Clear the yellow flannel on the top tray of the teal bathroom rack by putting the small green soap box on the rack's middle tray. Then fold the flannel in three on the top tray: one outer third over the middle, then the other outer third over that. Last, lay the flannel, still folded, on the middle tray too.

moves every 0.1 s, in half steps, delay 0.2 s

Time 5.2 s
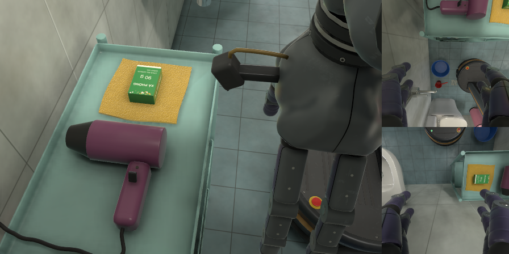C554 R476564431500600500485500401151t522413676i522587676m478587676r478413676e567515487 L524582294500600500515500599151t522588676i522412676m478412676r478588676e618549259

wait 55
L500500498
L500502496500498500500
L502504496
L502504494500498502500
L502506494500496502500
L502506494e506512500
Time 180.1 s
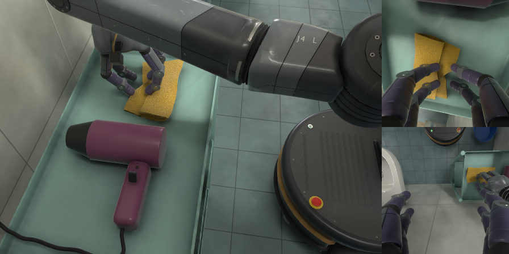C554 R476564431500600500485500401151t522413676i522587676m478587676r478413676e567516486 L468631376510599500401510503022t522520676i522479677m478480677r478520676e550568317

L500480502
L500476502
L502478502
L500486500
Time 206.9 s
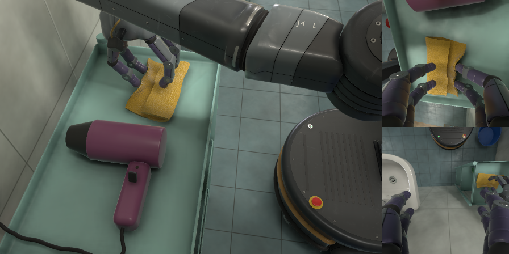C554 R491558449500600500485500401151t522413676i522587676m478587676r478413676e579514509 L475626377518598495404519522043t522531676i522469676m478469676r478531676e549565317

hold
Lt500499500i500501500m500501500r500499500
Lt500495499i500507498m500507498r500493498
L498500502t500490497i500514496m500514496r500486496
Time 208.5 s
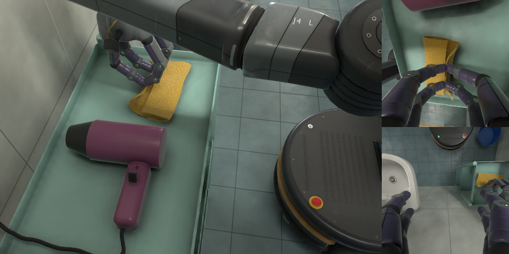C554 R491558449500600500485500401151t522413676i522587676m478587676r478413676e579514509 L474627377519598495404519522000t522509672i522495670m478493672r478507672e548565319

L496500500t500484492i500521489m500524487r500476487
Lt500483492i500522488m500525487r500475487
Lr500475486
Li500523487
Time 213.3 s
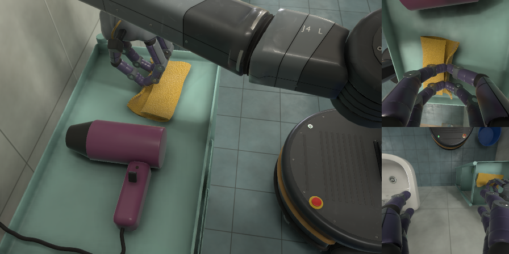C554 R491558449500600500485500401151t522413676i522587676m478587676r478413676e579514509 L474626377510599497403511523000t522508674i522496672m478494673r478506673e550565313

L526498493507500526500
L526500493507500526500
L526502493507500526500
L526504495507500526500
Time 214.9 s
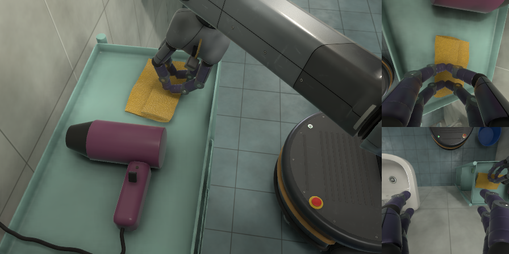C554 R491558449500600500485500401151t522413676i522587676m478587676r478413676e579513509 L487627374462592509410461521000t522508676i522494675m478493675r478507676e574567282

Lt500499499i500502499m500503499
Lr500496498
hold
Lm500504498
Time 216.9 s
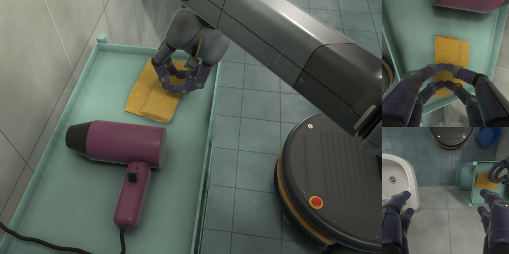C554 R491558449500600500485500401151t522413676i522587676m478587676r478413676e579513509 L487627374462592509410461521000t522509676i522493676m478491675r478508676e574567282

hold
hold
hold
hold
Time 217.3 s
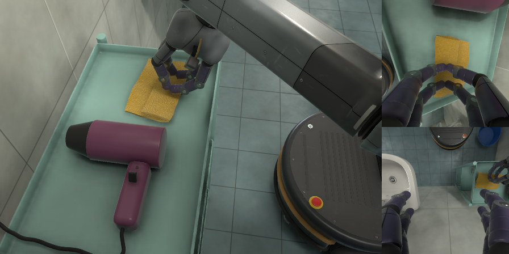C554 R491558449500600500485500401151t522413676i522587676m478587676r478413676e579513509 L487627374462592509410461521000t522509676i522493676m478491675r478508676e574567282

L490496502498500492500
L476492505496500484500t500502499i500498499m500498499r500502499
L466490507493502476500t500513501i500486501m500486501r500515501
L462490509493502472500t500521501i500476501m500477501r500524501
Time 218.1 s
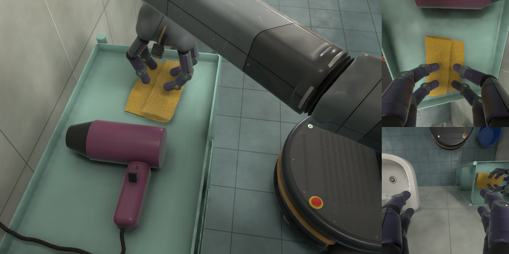C554 R491558449500600500485500401151t522413676i522587676m478587676r478413676e579513509 L479625376483599504404483524035t522528677i522474676m478473676r478527677e562568295

L460506511491502472500r500500499
L462510509491500474500r500499500
L468510507494500480500t500499500m500501500r500499500
L476506505496500486500t500499499i500501500r500499500
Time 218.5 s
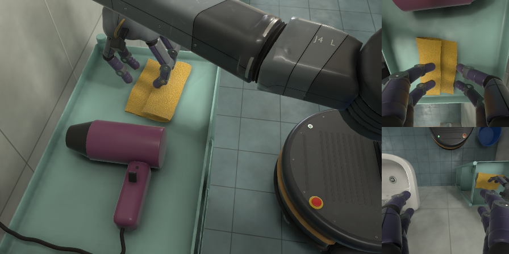C554 R491558449500600500485500401151t522413676i522587676m478587676r478413676e579513509 L471626378507600499404507526045t522532677i522468676m478468676r478533676e551566314

hold
hold
hold
hold
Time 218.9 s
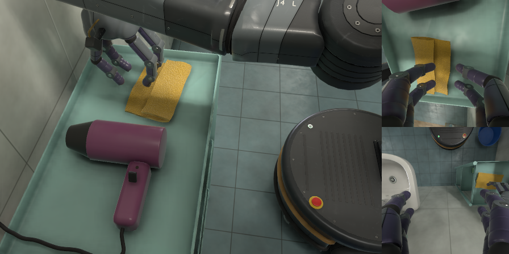C554 R491558449500600500485500401151t522413676i522587676m478587676r478413676e579513509 L467627379519598496405520525043t522531676i522469676m478468676r478532676e545563328

hold
L500510500500502500500
L504518500500504500500
L508520498500506500500
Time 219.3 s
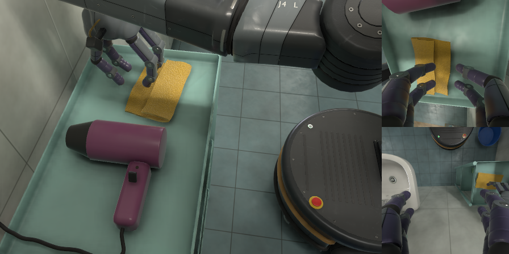C554 R491558449500600500485500401151t522413676i522587676m478587676r478413676e579513509 L467627379518598495405519525043t522531676i522469676m478468676r478531676e546563327

L510516496
L510510496500502500500
L512504498
L512500498
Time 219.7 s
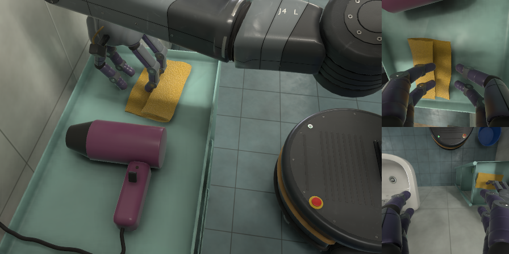C554 R491558449500600500485500401151t522413676i522587676m478587676r478413676e579513509 L468631378518598495406519528043t522531676i522469676m478468676r478531676e546565326

L512500498
L510498498
L510496498
L510494498
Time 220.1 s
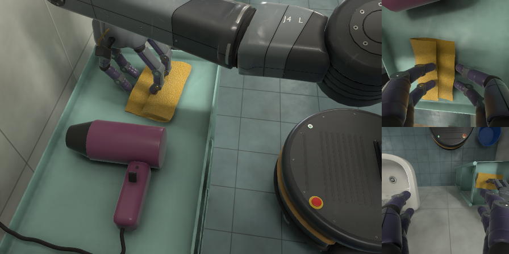C554 R491558449500600500485500401151t522413676i522587676m478587676r478413676e579513509 L470632378518598494406519529043t522531676i522469676m478468676r478531676e547566323

L510494498
L508492498
L506490498
L506490500
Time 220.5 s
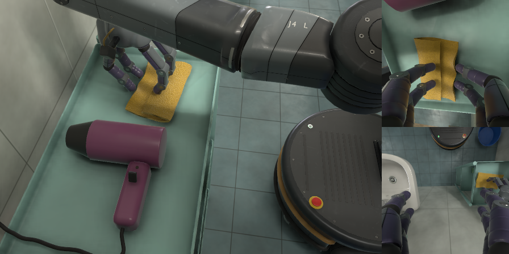C554 R491558449500600500485500401151t522413676i522587676m478587676r478413676e579513509 L473631377518598494406519529043t522531676i522469676m478468676r478531676e548566321

L506490500
L506490500
L506488500
L506490498
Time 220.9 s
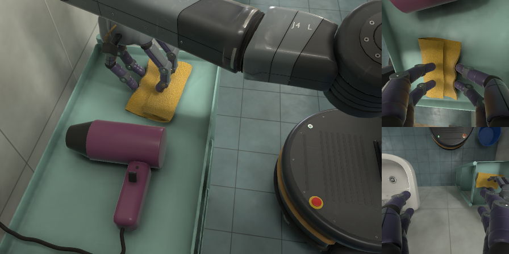C554 R491558449500600500485500401151t522413676i522587676m478587676r478413676e579513509 L474629377518598495406519529043t522531676i522469676m478468676r478531676e549566319

L504492498
L502494500
hold
L500500500
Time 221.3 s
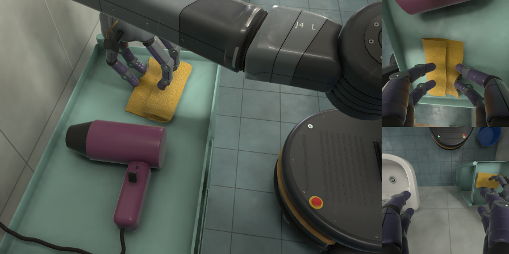C554 R491558449500600500485500401151t522413676i522587676m478587676r478413676e579513509 L475627377518598495406519529043t522531676i522469676m478468676r478531676e549565318

hold
hold
L494504502502500506500t500497500i500505500m500504500r500496500
L488510504502500512500t500496500m500505500r500495500
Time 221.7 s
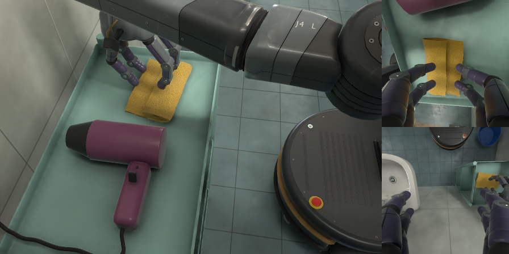C554 R491558449500600500485500401151t522413676i522587676m478587676r478413676e579513509 L475626377518598495406519529043t522531676i522469676m478468676r478531676e549565318

L486516504504500514500t500496500i500504500
L486520504504500512500i500504499m500504499r500497499
L490524502502500508500t500494498i500510497m500510497r500491497
L496528502t500499500i500502499m500503499r500498499
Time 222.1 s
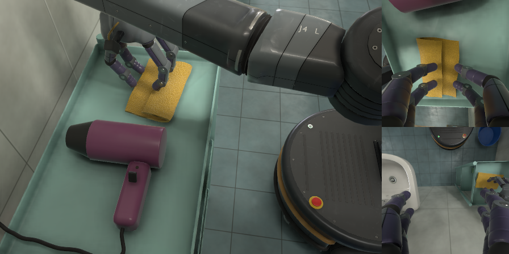C554 R491558449500600500485500401151t522413676i522587676m478587676r478413676e579513509 L473629378511599496405512529035t522528676i522473676m478473676r478527676e550566316

L500518500i500497501m500498501r500501501
L500506500t500499502i500497502m500498502r500501502
L502504498t500498500i500505500m500504500r500496500
L506504498500500498500t500491497i500515495m500514495r500485495
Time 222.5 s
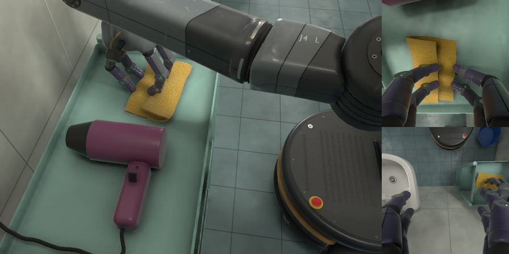C554 R491558449500600500485500401151t522413676i522587676m478587676r478413676e579513509 L471633378508600497405508529027t522525675i522478674m478478674r478523674e550568316

L506506498t500483493i500526490m500525490r500474490
L506504498500500498500t500481493i500528488m500528488r500472488
L506502498498500496500t500485494i500521490m500522490r500478490
L506500498498500496500t500486495i500520491m500518493r500482492
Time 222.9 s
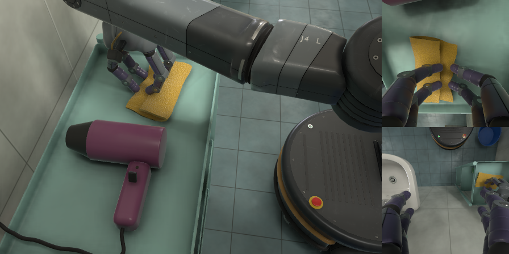C554 R491558449500600500485500401151t522413676i522587676m478587676r478413676e579514509 L472633378509600497405509529006t522516672i522490671m478488671r478512672e551568315

L506500498500500496500t500485494i500520490m500518492r500481491
L506500498500500494500t500484494i500521490m500519492r500480491
L506502498498500494500t500483492i500523488m500521489r500478489
L504502500498500494500t500483492i500524488
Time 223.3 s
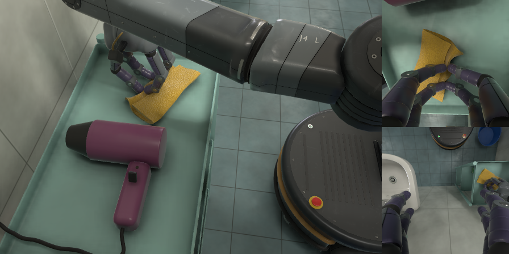C554 R491558449500600500485500401151t522413676i522587676m478587676r478413676e579513509 L473633377511599497405512529001t522513673i522493671m478494670r478508671e550568316

L504502500498500494500t500482492m500522488r500477488
L504502500498500494500
L502502500i500524487
Lt500481491i500525486
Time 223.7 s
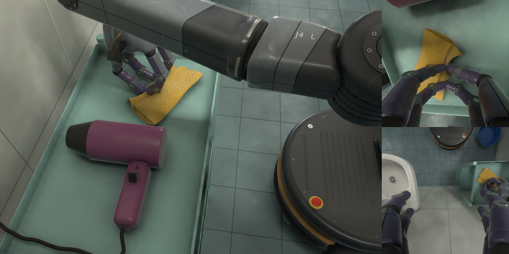C554 R491558449500600500485500401151t522413676i522587676m478587676r478413676e579513509 L474633377516599495406516529000t522513673i522493672m478494671r478507672e550568318

Lm500523488r500476487
hold
hold
hold
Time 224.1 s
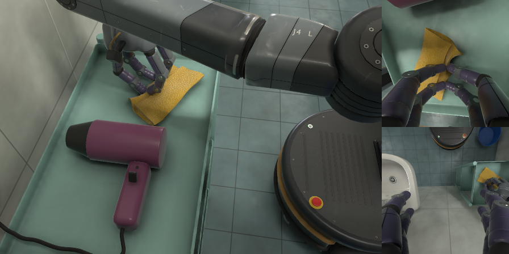C554 R491558449500600500485500401151t522413676i522587676m478587676r478413676e579513509 L474633377517598494406518529000t522512673i522493672m478494671r478507672e549567319

Li500526486
hold
Lr500476487
hold
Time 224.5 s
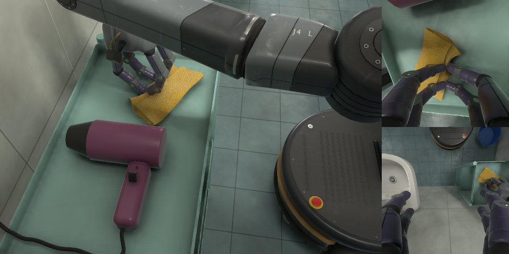C554 R491558449500600500485500401151t522413676i522587676m478587676r478413676e579513509 L474633377517598494406518529000t522512673i522493672m478495671r478508672e549567319

hold
hold
hold
hold
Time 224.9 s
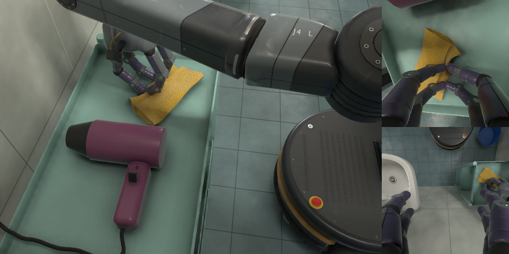C554 R491558449500600500485500401151t522413676i522587676m478587676r478413676e579513509 L474633377517598494406518529000t522512674i522493672m478495671r478508672e549567319

hold
hold
hold
hold
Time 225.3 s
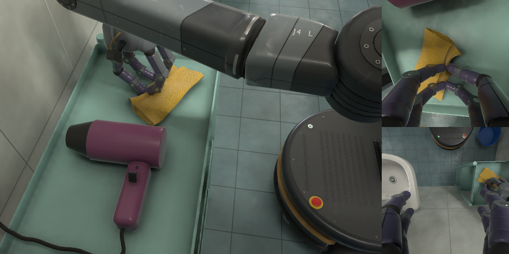C554 R491558449500600500485500401151t522413676i522587676m478587676r478413676e579513509 L474633377517598494406518529000t522512674i522493672m478495671r478508672e549567319

hold
hold
hold
hold
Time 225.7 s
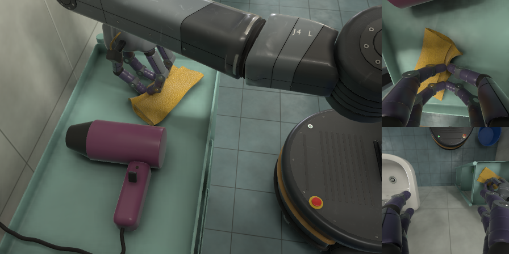C554 R491558449500600500485500401151t522413676i522587676m478587676r478413676e579513509 L474633377517598494406518529000t522512674i522493672m478495671r478508672e549567319

hold
hold
hold
hold
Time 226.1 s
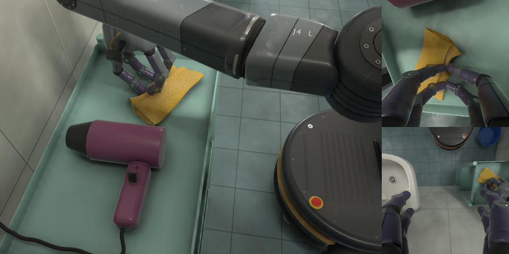C554 R491558449500600500485500401151t522413676i522587676m478587676r478413676e579513509 L474633377517598494406518529000t522512674i522493672m478495671r478508672e549567319

hold
hold
hold
hold
